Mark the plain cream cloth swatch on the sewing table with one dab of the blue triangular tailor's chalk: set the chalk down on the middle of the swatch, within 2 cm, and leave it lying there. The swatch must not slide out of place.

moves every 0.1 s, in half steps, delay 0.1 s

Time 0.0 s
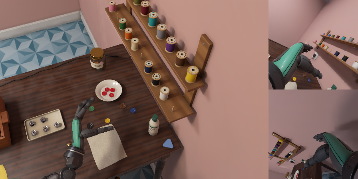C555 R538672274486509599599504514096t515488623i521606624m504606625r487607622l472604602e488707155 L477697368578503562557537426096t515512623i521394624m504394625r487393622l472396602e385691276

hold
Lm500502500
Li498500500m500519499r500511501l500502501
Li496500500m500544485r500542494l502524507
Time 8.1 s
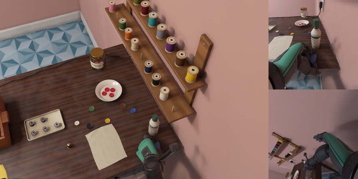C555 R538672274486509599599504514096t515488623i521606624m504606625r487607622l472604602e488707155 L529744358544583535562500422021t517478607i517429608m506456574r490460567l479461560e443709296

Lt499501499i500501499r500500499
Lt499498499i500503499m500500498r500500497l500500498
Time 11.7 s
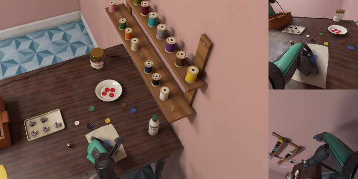C555 R538672274486509599599504514096t515488623i521606624m504606625r487607622l472604602e488707155 L479744360530583547584500446020t517478607i517430608m506456566r490458558l479459553e410706285

Lt500501500i500499500m500500499r500500499l500500499
Lm500500499r500500499l500500499
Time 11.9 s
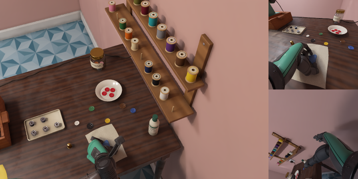C555 R538672274486509599599504514096t515488623i521606624m504606625r487607622l472604602e488707155 L479744360530583547584500446020t517478607i517430608m506456566r490458559l478459554e410706285

Lt500502500i500498500
Lt499504500i499496500m500500502r500500501l500500501
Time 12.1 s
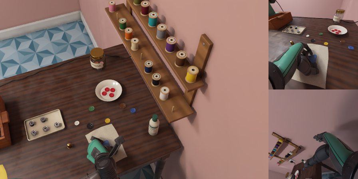C555 R538672274486509599599504514096t515488623i521606624m504606625r487607622l472604602e488707155 L479744360530583547584500446021t517479607i517430608m506456565r490458558l478459553e410706285

Li499495500m500501505r500501504l500500503
Lm500500506r500501504
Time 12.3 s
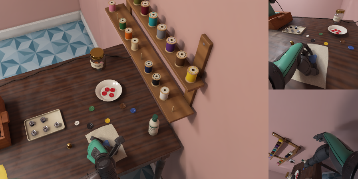C555 R538672274486509599599504514096t515488623i521606624m504606625r487607622l472604602e488707155 L479744360530583547584500446024t517481607i517427608m506456566r490458559l478459553e411706285

Li500499500m500500506r500501505l500500503
L500488498t500502500i500497500m500500504r500501504
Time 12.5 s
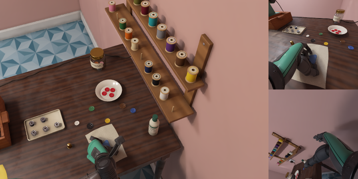C555 R538672274486509599599504514096t515488623i521606624m504606625r487607622l472604602e488707155 L479744360530583547584500446027t516482607i516425608m506456571r490459562l478459555e410706285

L497470494502500498500r500500502l500500502
L491450485504500497500r500500502l501502503e483492497
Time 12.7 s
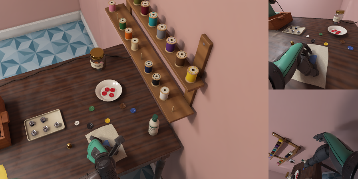C555 R538672274486509599599504514096t515488623i521606624m504606625r487607622l472604602e488707155 L479742359530583547584500446028t516483607i516424608m506456573r490460565l478459557e410706285

L483434477506500497500e474490493
L477424464507500497500e466486484
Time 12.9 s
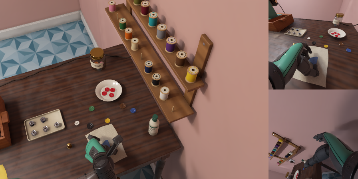C555 R538672274486509599599504514096t515488623i521606624m504606625r487607622l472604602e488707155 L478737358531582548584500446030t516484607i516422608m506456574r490460565l479461559e409706285

L471420453509500494500e461484477
L470426451509500494500e461480475
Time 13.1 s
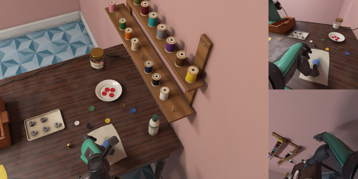C555 R538672274486509599599504514096t515488623i521606624m504606625r487607622l472604602e488707155 L476728354533580550584500446030t516484607i516422608m506456574r490460566l479461559e406705283

L473440454507498495500e465482478
L482460467e477486484
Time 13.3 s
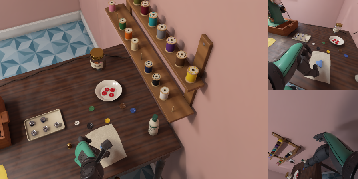C555 R538672274486509599599504514096t515488623i521606624m504606625r487607622l472604602e488707155 L472721349534578553584500446030t516484607i516422608m506456574r490460566l479461559e401703281

hold
L497496496
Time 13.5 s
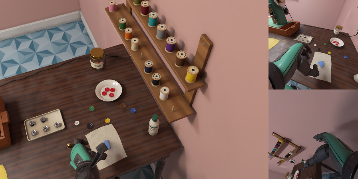C555 R538672274486509599599504514096t515488623i521606624m504606625r487607622l472604602e488707155 L471717346535577554584500446030t516484607i516422608m506456574r490460566l479461559e398701279

hold
L500500500
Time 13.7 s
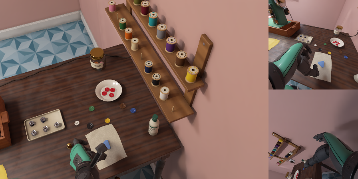C555 R538672274486509599599504514096t515488623i521606624m504606625r487607622l472604602e488707155 L471717346535577554584500446030t516484607i516422608m506456574r490460566l479461559e398701279

hold
hold
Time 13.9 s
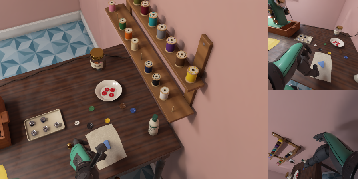C555 R538672274486509599599504514096t515488623i521606624m504606625r487607622l472604602e488707155 L471717346534577554584500446030t516484607i516422608m506456574r490460566l479461559e398701279

hold
hold
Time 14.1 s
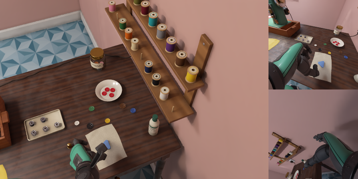C555 R538672274486509599599504514096t515488623i521606624m504606625r487607622l472604602e488707155 L471717346534577554584500446030t516484607i516422608m506456574r490460566l479461559e398701279

hold
hold
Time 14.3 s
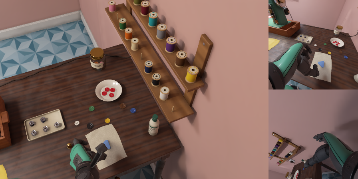C555 R538672274486509599599504514096t515488623i521606624m504606625r487607622l472604602e488707155 L471717346534577554584500446030t516484607i516422608m506456574r490460566l479461559e398701279

done
